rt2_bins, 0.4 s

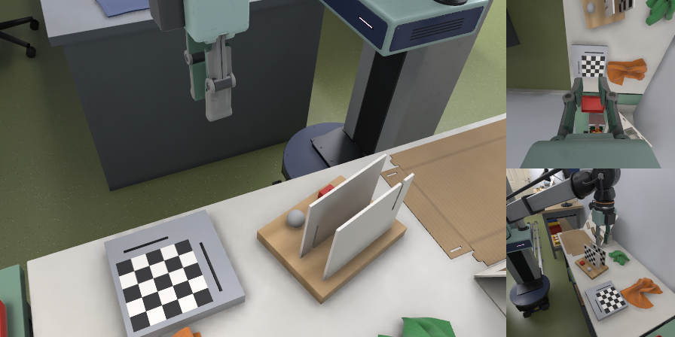R 681 541 330, 0 0 -100, -7 100 0, 27. Camera 799 894 615, -30 -61 -73, -91 41 3

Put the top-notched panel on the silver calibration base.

0 68 152 87 128 129 142 183
